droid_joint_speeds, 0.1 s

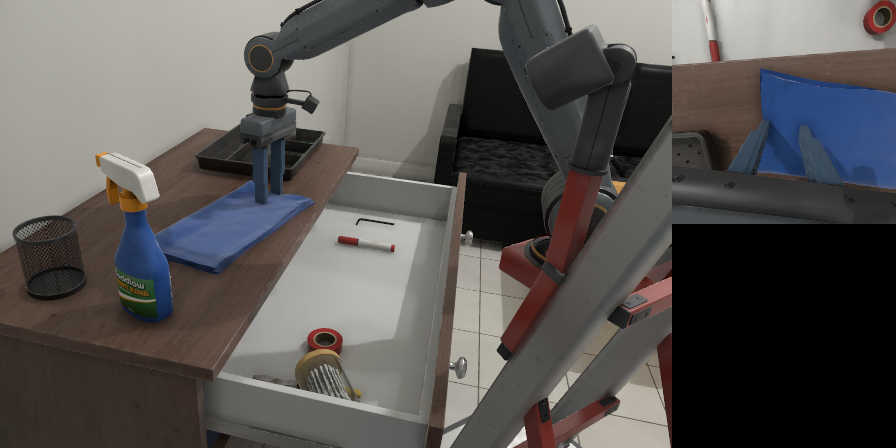R joints -43 22 97 0 60 10, 526 400 174, 0 1 -100, -54 84 1, 46. Torso joints 430. Camera -404 830 628, 75 -48 -45, -52 -85 5

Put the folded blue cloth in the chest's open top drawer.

[0.00, 0.03, 0.02, 0.00, -0.05, 0.00, 0.64, 0.000]
